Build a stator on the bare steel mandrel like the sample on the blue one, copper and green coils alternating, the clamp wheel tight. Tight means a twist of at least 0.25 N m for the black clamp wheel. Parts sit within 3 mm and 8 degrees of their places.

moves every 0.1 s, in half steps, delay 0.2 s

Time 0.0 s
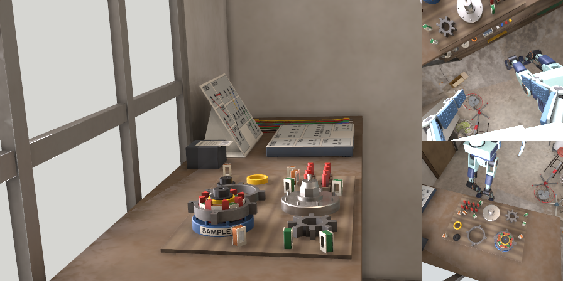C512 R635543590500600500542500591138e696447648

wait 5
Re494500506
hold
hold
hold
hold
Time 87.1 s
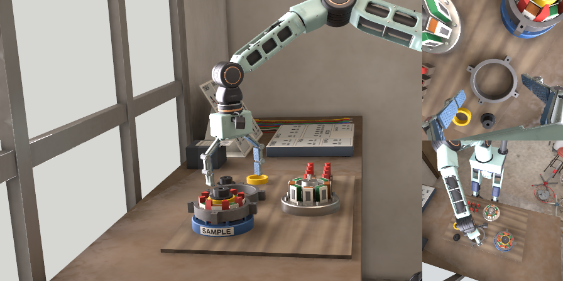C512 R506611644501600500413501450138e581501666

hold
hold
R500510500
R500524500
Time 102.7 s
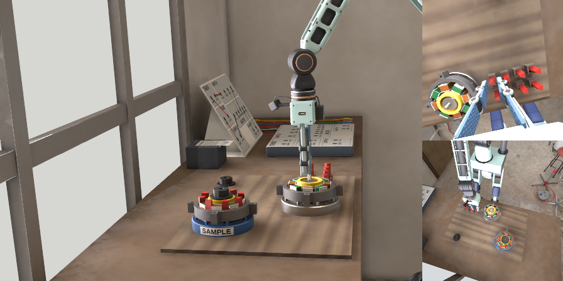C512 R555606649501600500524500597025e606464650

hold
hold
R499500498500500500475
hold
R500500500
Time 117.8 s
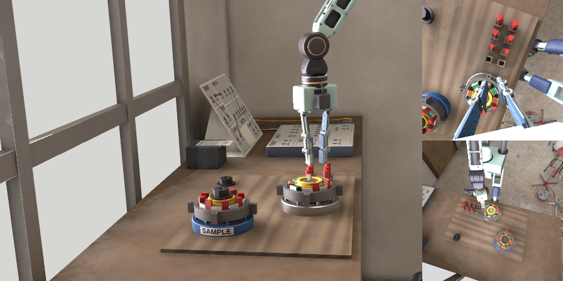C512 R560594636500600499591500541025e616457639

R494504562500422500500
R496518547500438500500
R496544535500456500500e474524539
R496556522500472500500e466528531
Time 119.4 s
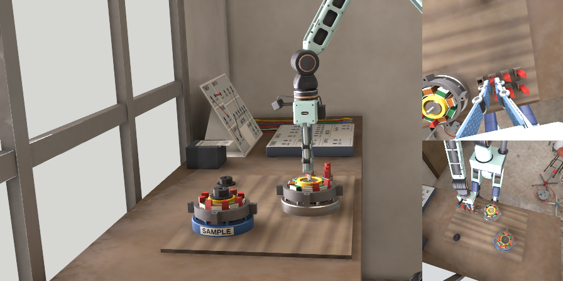C512 R558606658500600500523500597013e608464657

R500490500
R498470501
R499444496500504500500
R500418487500512500500
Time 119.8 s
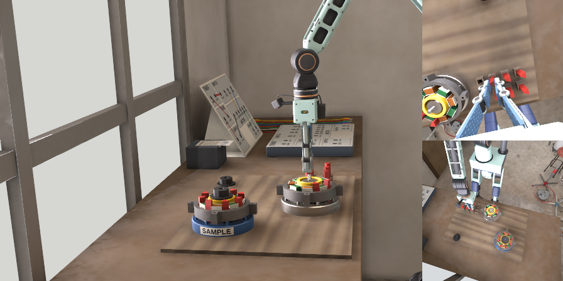C512 R558603658500600500523500597013e610463657

R504414465500530500500
R510430436499554498500
R516458409499578498500
R519484394500592500500
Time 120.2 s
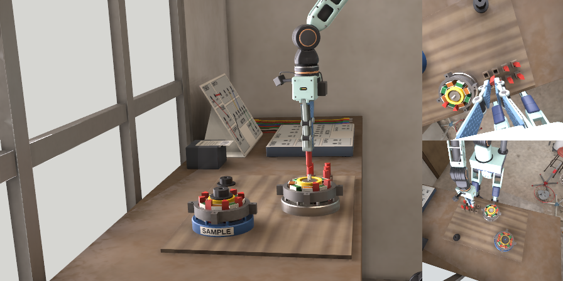C512 R559586650500600500545500589013e621455649

R521498391498596501500
R517504399498592501500
R514508418497576499500
R510514443497552499500
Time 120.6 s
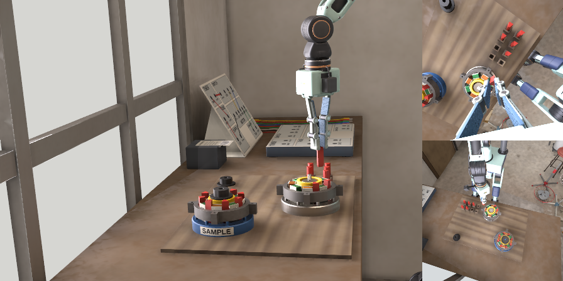C512 R562584627500600500592500539013e624453637

R505512469498528501500
R503506489500512500500
hold
hold
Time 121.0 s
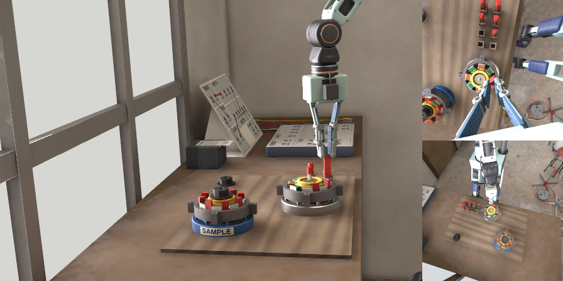C512 R564587619500600500599500514013e623453634

R499498503
R499500504
R499510503
R500520500500502500500
R500532500
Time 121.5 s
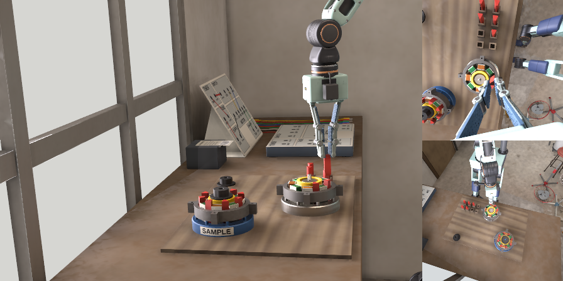C512 R564587619500600500599500514013e623453634

R500542500
R500544500
R500538500
R503526501
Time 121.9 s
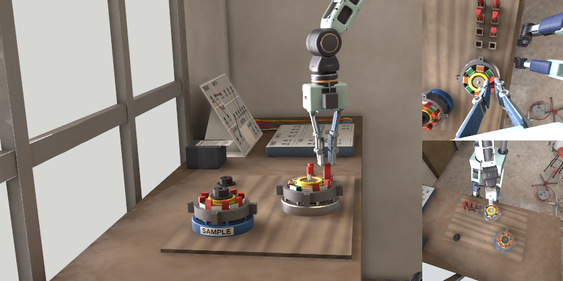C512 R564593619501600500599500514013e618456633

R501516502
hold
R500502500
hold
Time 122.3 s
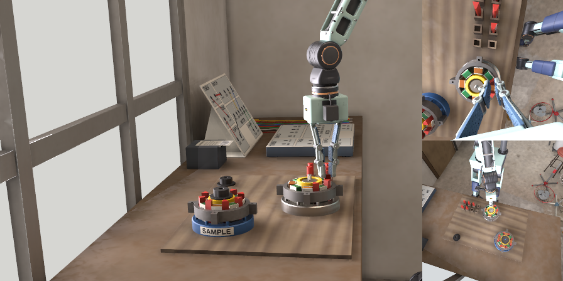C512 R564600620500600500599500514013e613458632

hold
R500500500500500500514
R500500500500500500507
hold
hold
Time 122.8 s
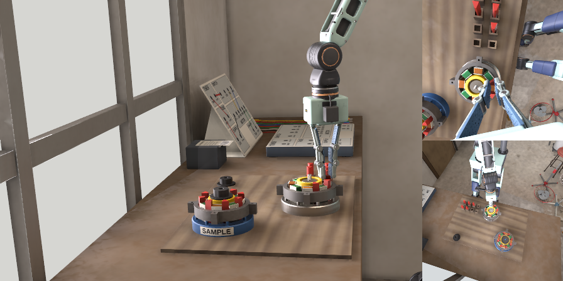C512 R564600619500600500599500514014e613458632

R500496500
R501482502500498500500
R500470508500492500500
R504472528500472500500
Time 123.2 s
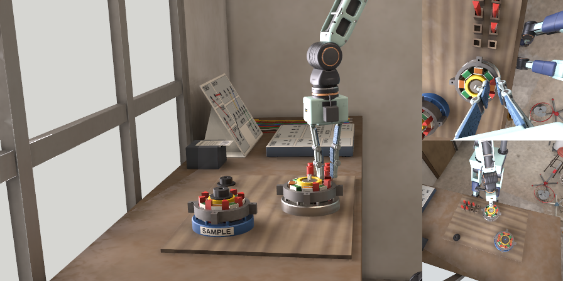C512 R564600619500600500599500514020e614458632

R507484550500450500505
R509494577500426500500
R512498595500408500500
R515502602499402498500
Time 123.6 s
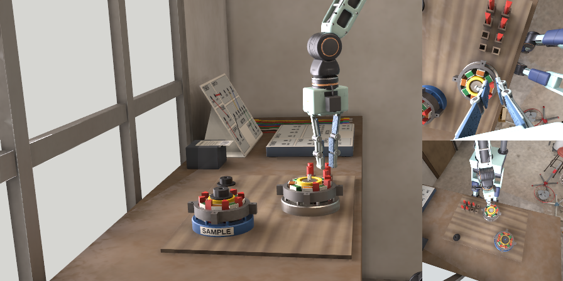C512 R565594625500600500594500534023e618455637

R514510600500402500500e508504567
R513534582500420500500e488516562
R510554560502444499500e469526549
R503552530502468499500e465526530
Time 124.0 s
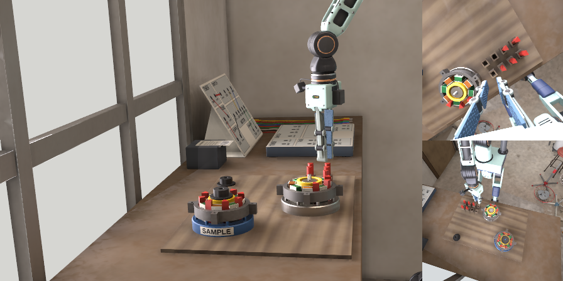C512 R568595647500600499549501587025e621455650

R501538510
R501520502
hold
hold
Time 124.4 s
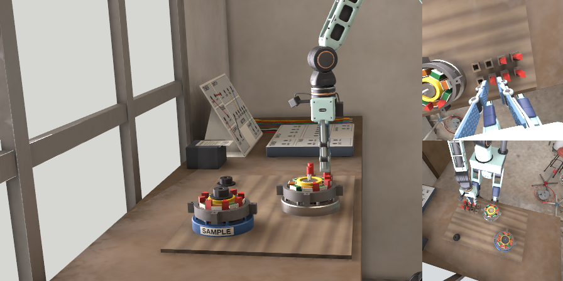C512 R569606655501600500523500597025e614461658

hold
R499500498500498500475
hold
R500500500500500500500
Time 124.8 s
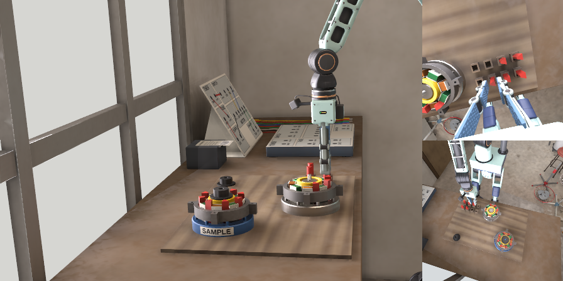C512 R569606655500600500523500597025e614460658

hold
hold
hold
R500490500
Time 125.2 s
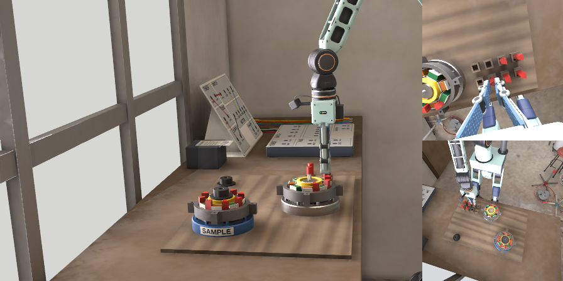C512 R569606655500600500523500597013e614460658

R500472500
R499450496500502500500
R494428487500506500500
R486424462500516500500
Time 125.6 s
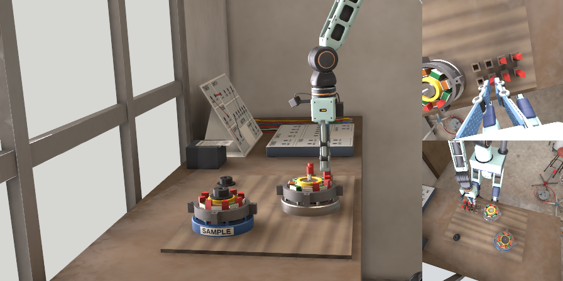C512 R569603655500600500523500597013e616459657

R477438432499528498500
R470462411499536498500
R466484402500540500500
R469496413498536501500
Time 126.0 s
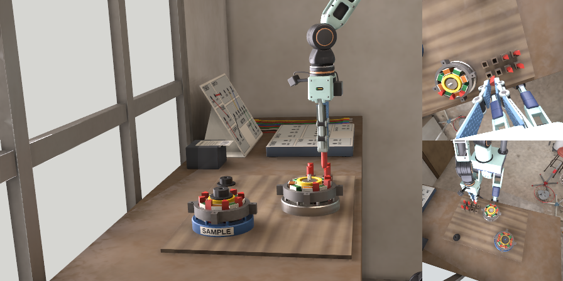C512 R565587644500600500538500593013e625453648

R479502438498526501500
R489502466498514501500
R496500487498506501500
hold
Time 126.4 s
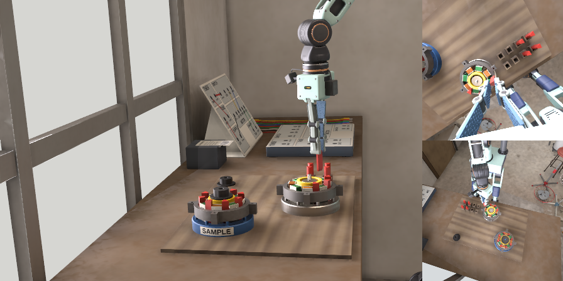C512 R560586628501600500558499581013e620455642

hold
hold
R500510500
R500520500
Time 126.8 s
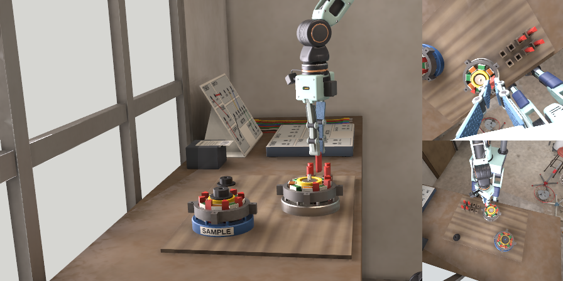C512 R559586627500600499560500580013e620455643

R500532500
R500540500
R500546500
R500542500
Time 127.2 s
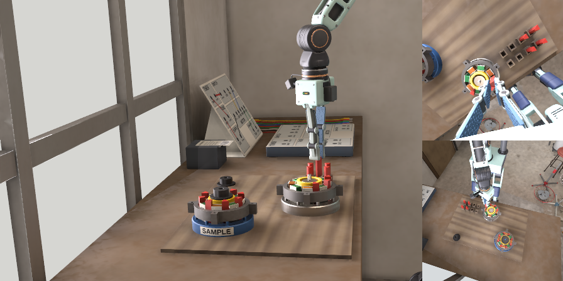C512 R559592627501600500560500580013e615457643

R500530500
R500518500
hold
hold
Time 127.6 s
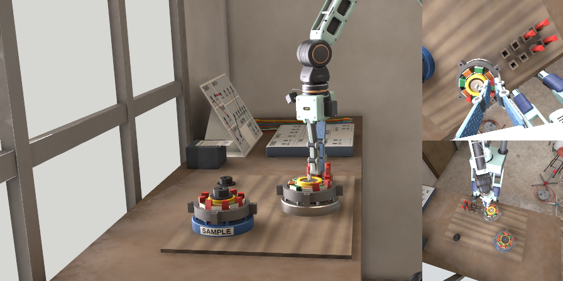C512 R559600627501600500559500580013e611460643

hold
R500500500500500500514
R500500500500500500507
hold
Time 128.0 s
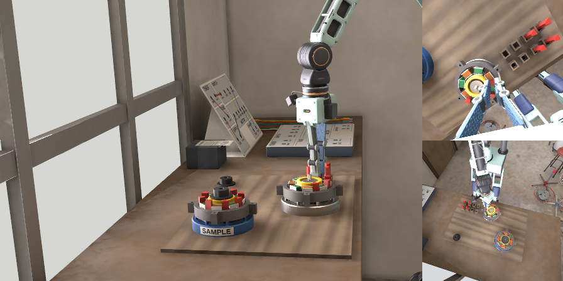C512 R559600627500600500559500580013e610460643

hold
hold
R501490502
R501482504500498500500
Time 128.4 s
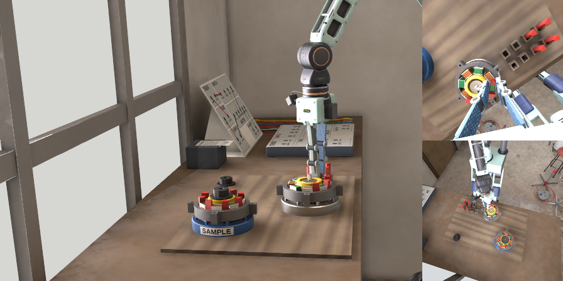C512 R559600627500600500559500580020e611460643

R500482521500494500500
R500488546500488500505
R500496582500478500500
R501498613500470500500e513502563
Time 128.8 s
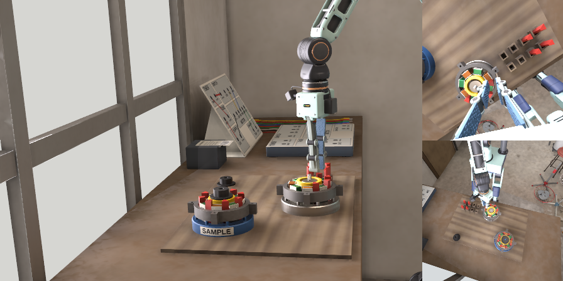C512 R559597630500600500557500582020e613459644

R499500626500466500500
R498504622500466500500
R499522599502472499500
R501540571502480499500
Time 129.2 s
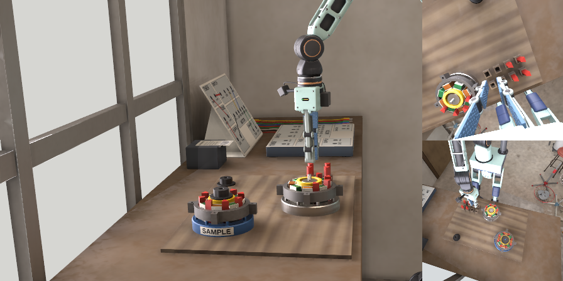C512 R559597655500600499537501593025e616459656

R501546537
R502538512
R500520500
R499506498
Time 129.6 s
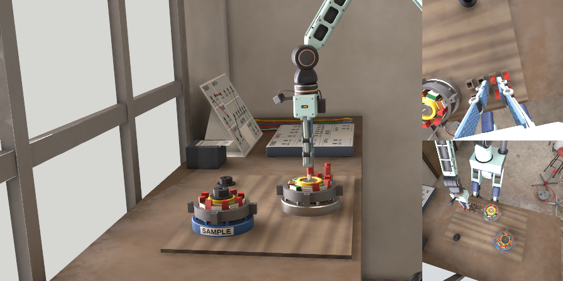C512 R560605668501600499526501597025e612465666

hold
R500500500500498500500
R500500500
hold
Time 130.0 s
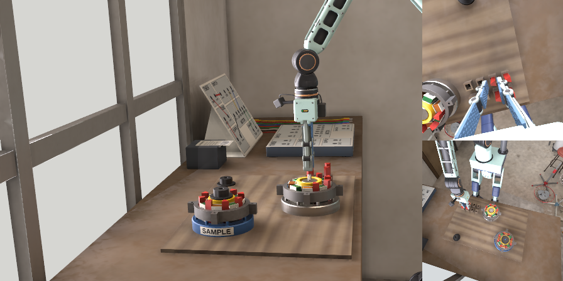C512 R560606668501600500525500597025e611465666

R500500500500500500475
hold
hold
hold
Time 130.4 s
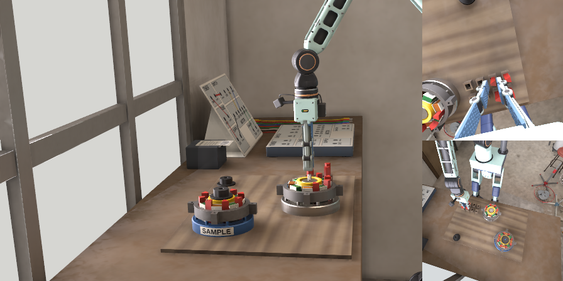C512 R560606668501600500525500597018e611465666

hold
hold
R500496500
R502476499
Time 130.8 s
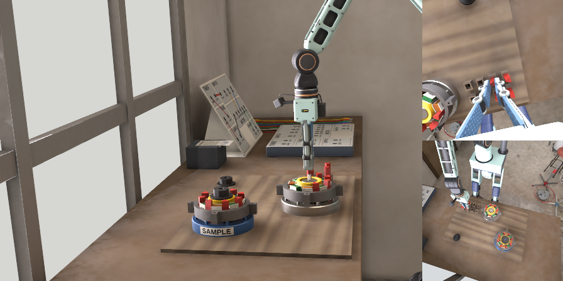C512 R560606668501600500525500597013e611465666

R501452497
R497426482500496500500
R490416461500488500500
R482434420500476500500
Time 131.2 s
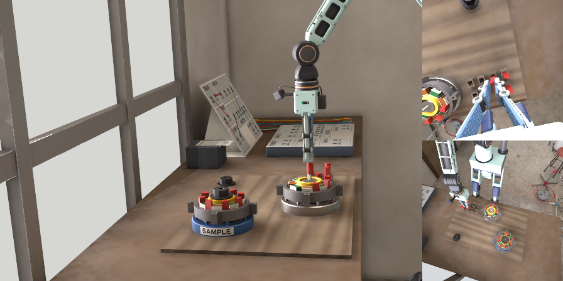C512 R559597666500600500524500597013e617460663

R475464386499466498500
R471488373499462498500e476506470
R472498377500464500500e468512477
R479500406498472501500e471510482
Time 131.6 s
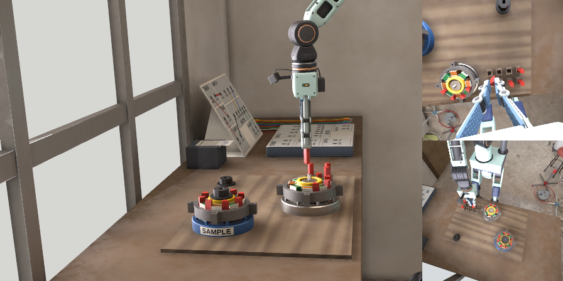C512 R555587648501600500505500600013e620457656

R485500438498482501500e481508485
R493500471498490501500
R498500492
hold
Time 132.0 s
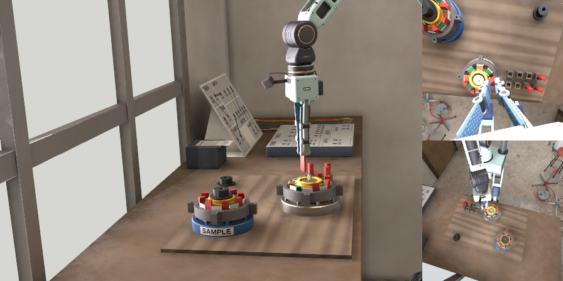C512 R551587630501600500486500599013e614459651

hold
R500506500
R500516500
R500530500
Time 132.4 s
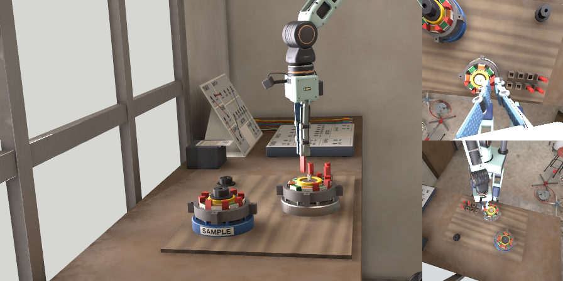C512 R551587630500600500485500599013e614459651

R500542500
R500546500
R500542500
R500530500
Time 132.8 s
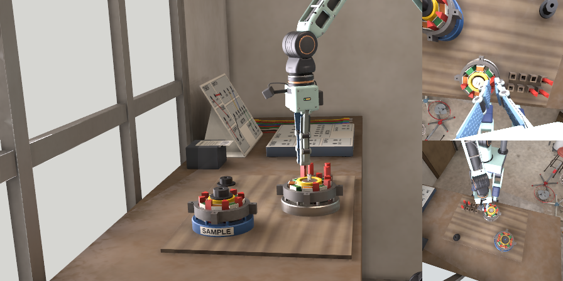C512 R551594630501600500485500599013e610462652

R502518499
R500508500
hold
R500500500
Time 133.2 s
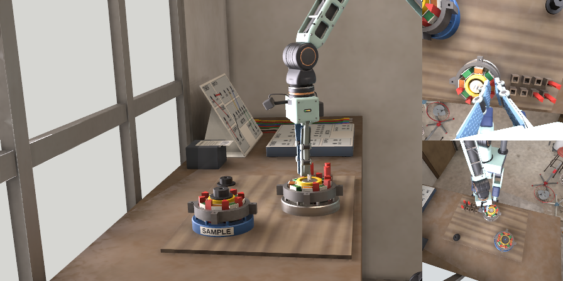C512 R551600630500600500485500599013e606465652

hold
R500500500500502500514
R500500500500502500507
R500500500500500500500
hold
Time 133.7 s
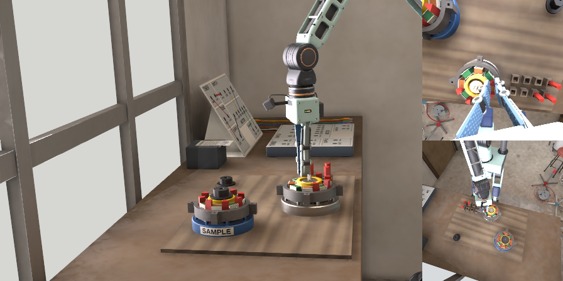C512 R551600630500600500486500599020e606465651

R500500500
R500490500
R503480503
R510482520500506500500
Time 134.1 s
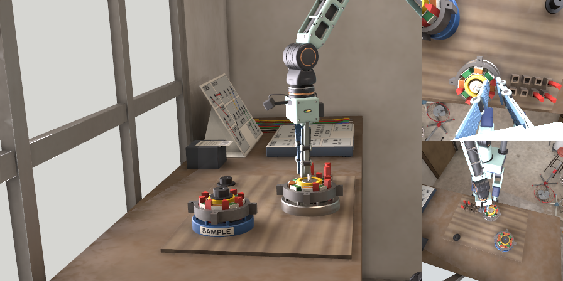C512 R551600630500600500486500599020e606464651

R521490542500514500505
R539494574500522500500
R557498597500530500500
R565500610500534500500
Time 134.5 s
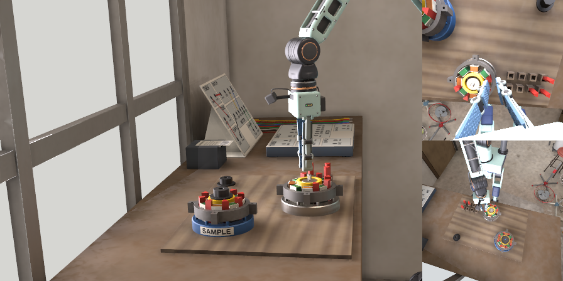C512 R553597634500600500491500600021e610462653

R564504606499532498500
R552522587499526498500
R536540562502520499500
R518546532502510499500e479518525
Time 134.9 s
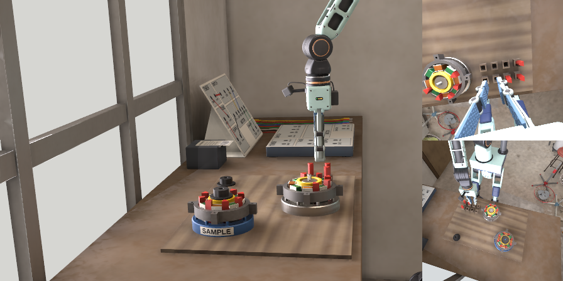C512 R568597659500600499517501599025e621457660

R505538509
R501522502
hold
hold
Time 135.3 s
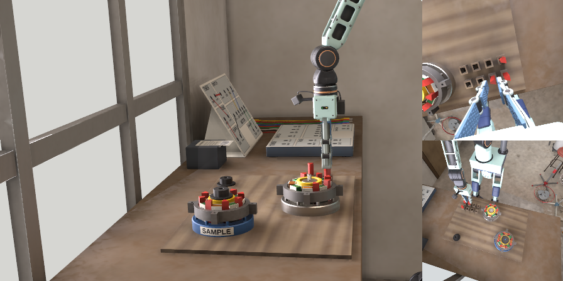C512 R572606665500600499523500597025e617461664

hold
R497500499500500500475
hold
R500500500
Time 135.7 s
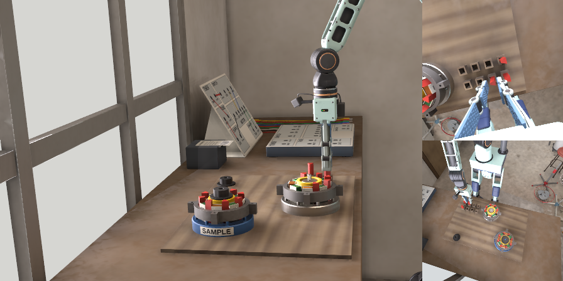C512 R572606665500600500523500597025e617461664

hold
hold
hold
R500498500
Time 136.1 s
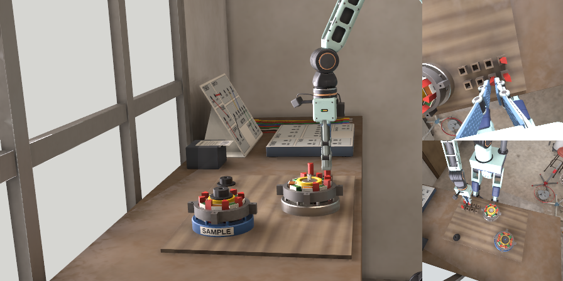C512 R572606665500600500523500597013e617461664

R498482501
R498460501
R497434497500498500500
R492414488500490500500
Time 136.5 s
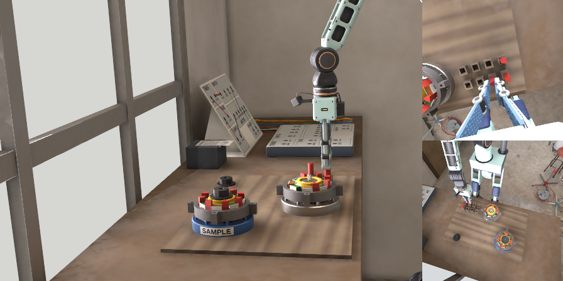C512 R571605665500600500523500597013e618460664

R479414467499472498500
R464428444499454498500
R447456422499436498500
R436480407499422498500
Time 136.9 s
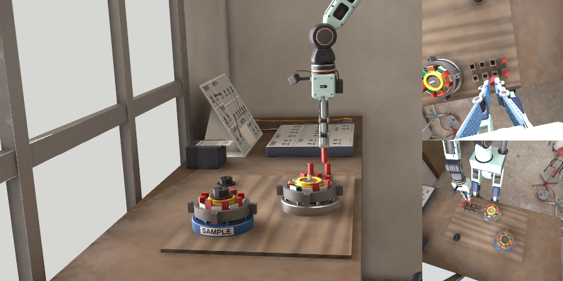C512 R568586660500600500509500600013e630453656

R429496398500414500500
R429500398498416501500
R437506411498424501500
R448514428499438503500
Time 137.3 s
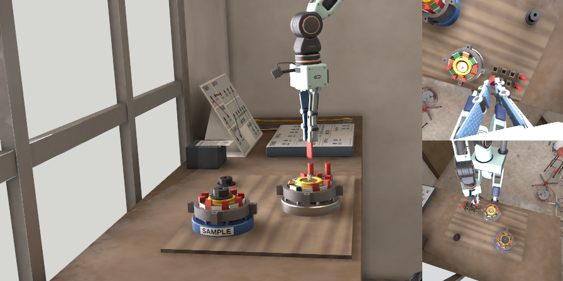C512 R554582640501600501452500588013e618458656

R466522450499458503500
R483524472499478503500
R493516490499490503500
hold
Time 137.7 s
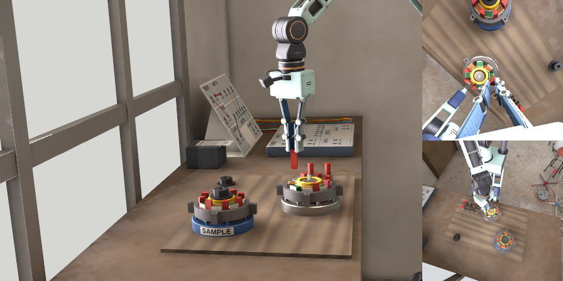C512 R544585626501600501421500562013e608464656

hold
hold
R500508500e492508509
R499518498e486512509
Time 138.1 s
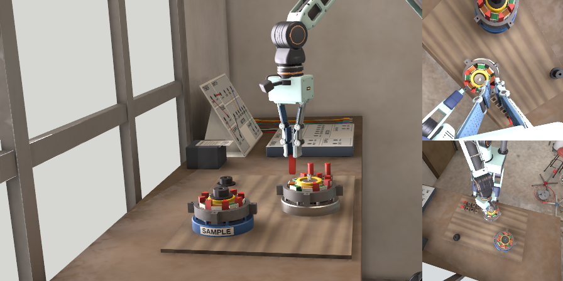C512 R544586626500600501419499559013e608464656

R497532499e482516503
R499542498e477518499
R500546500e475518499
R498542501e479518498
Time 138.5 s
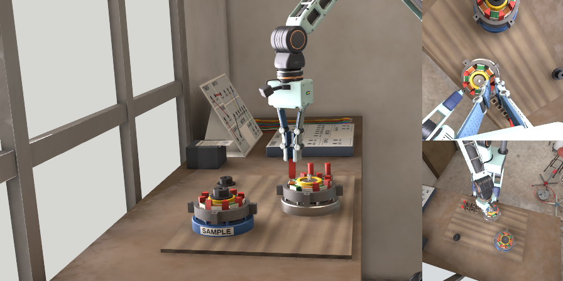C512 R543592625500600501420500560013e604468657

R500530500
R500516500
R500508500
hold
